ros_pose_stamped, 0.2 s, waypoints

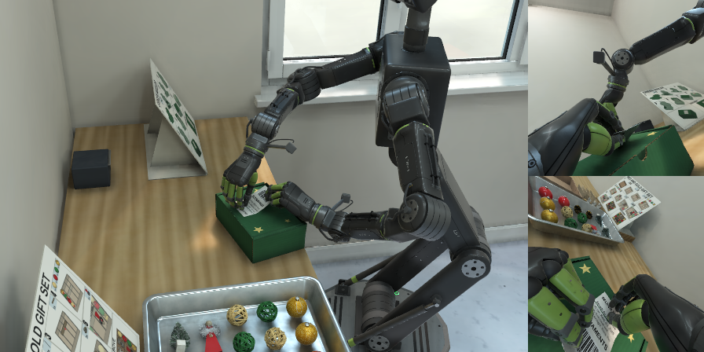R 443 278 894, 3 6 -100, 46 88 7, 6, tips 15 36 124, 21 57 125, 4 58 125, -13 58 122, -28 60 110. L 370 250 907, 82 -38 -42, -47 -2 -88, 0, tips 16 -39 125, 23 -49 124, 5 -49 122, -10 -43 56, -22 -42 51. Base. Camera 188 1630 1791, 12 -85 -51, -99 -16 2
right_pose: {position: {x: 0.4432, y: 0.2782, z: 0.8944}, orientation: {x: 0.238, y: 0.971, z: 0.034, w: 0.009}}
right_gripper: {position: 0.0060}
right_thumb: {thumb_x: 0.0152, thumb_y: 0.0365, thumb_z: 0.1241}
right_index: {index_x: 0.0207, index_y: 0.0574, index_z: 0.1253}
right_middle: {middle_x: 0.0041, middle_y: 0.0575, middle_z: 0.1253}
right_ring: {ring_x: -0.0126, ring_y: 0.0581, ring_z: 0.1217}
right_little: {little_x: -0.0276, little_y: 0.0601, little_z: 0.1095}
left_pose: {position: {x: 0.3704, y: 0.2496, z: 0.9068}, orientation: {x: -0.528, y: 0.658, z: -0.482, w: 0.237}}
left_gripper: {position: 0.0000}
left_thumb: {thumb_x: 0.0162, thumb_y: -0.0387, thumb_z: 0.1247}
left_index: {index_x: 0.0225, index_y: -0.0494, index_z: 0.1237}
left_middle: {middle_x: 0.0055, middle_y: -0.0487, middle_z: 0.1219}
left_ring: {ring_x: -0.0101, ring_y: -0.0433, ring_z: 0.0559}
left_little: {little_x: -0.0219, little_y: -0.0418, little_z: 0.0507}
base: {forward: 0.0000, left: 0.0000, turn_left: 0.000}

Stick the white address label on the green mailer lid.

right_pose: {position: {x: 0.4431, y: 0.2780, z: 0.8910}, orientation: {x: 0.238, y: 0.971, z: 0.034, w: 0.009}}
right_gripper: {position: 0.0080}
right_thumb: {thumb_x: 0.0157, thumb_y: 0.0347, thumb_z: 0.1247}
right_index: {index_x: 0.0211, index_y: 0.0578, index_z: 0.1258}
right_middle: {middle_x: 0.0041, middle_y: 0.0571, middle_z: 0.1254}
right_ring: {ring_x: -0.0126, ring_y: 0.0580, ring_z: 0.1217}
left_pose: {position: {x: 0.3648, y: 0.2497, z: 0.9086}, orientation: {x: -0.528, y: 0.658, z: -0.482, w: 0.237}}
left_gripper: {position: 0.0002}
left_thumb: {thumb_x: 0.0161, thumb_y: -0.0367, thumb_z: 0.1247}
left_index: {index_x: 0.0225, index_y: -0.0514, index_z: 0.1237}
left_middle: {middle_x: 0.0055, middle_y: -0.0507, middle_z: 0.1219}
left_ring: {ring_x: -0.0103, ring_y: -0.0436, ring_z: 0.0557}
left_little: {little_x: -0.0212, little_y: -0.0410, little_z: 0.0512}
base: {forward: 0.0001, left: -0.0001, turn_left: 0.000}
